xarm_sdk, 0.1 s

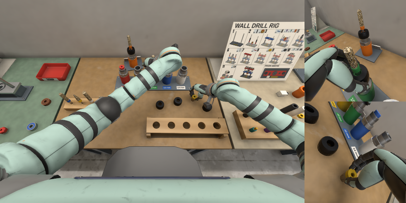R 445 -229 837, 0 0 -100, 87 50 0, 17, tips 13 24 105, 20 53 105, 6 55 105. L 575 -5 926, 45 -14 -88, -28 -96 1, 43, tips 13 -9 105, 20 -65 105, 6 -65 106. Base. Head 0 56. Camera 105 -4 1395, 49 0 -87, 0 -100 0
right.set_servo_cartesian([444.7, -228.7, 837.2, 179.8, -0.1, 119.8])
right.set_gripper_position(182)
right.move_thumb(13.2, 24.1, 104.5)
right.move_index(19.9, 53.2, 104.8)
right.move_middle(5.9, 54.8, 105.1)
left.set_servo_cartesian([574.6, -5.3, 926.2, 179.5, -28.2, -16.3])
left.set_gripper_position(457)
left.move_thumb(12.7, -9.1, 104.7)
left.move_index(20.1, -65.0, 105.4)
left.move_middle(5.6, -65.0, 105.8)
base.move(0.0, 0.0, 0.0)
head.move(0.0, 56.1)

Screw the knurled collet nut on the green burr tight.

right.set_servo_cartesian([444.7, -227.7, 837.5, 179.8, -0.1, 119.8])
right.set_gripper_position(24)
right.move_thumb(14.5, 40.1, 99.5)
right.move_index(18.7, 46.3, 102.6)
right.move_middle(5.7, 46.1, 101.4)
left.set_servo_cartesian([572.8, -5.1, 924.5, 180.1, -28.0, -16.5])
left.set_gripper_position(448)
left.move_thumb(12.8, -7.7, 104.7)
left.move_index(20.1, -60.0, 105.4)
left.move_middle(5.5, -64.7, 105.6)
